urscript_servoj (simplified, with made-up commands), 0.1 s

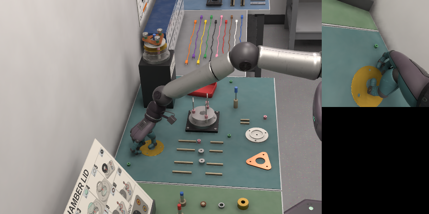R joints -9 79 -10 44 55 39 -75, 767 148 -4, -1 1 -100, 70 71 0, 18, tips 17 23 107, 17 69 108, 6 44 63, -10 41 57, -21 41 52. Torso joints 756. Base. Camera 308 1378 1180, 23 -77 -60, -97 -23 -8
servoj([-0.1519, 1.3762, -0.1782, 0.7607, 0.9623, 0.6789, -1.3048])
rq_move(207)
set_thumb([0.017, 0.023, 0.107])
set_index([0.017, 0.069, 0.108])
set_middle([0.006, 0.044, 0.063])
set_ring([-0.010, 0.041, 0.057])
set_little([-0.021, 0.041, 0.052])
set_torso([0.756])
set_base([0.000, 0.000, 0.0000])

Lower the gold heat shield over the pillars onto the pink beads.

servoj([-0.1526, 1.3696, -0.1790, 0.7644, 0.9605, 0.6812, -1.3022])
rq_move(247)
set_thumb([0.017, 0.026, 0.105])
set_index([0.018, 0.064, 0.107])
set_middle([0.006, 0.045, 0.063])
set_ring([-0.011, 0.044, 0.055])
set_little([-0.021, 0.041, 0.051])
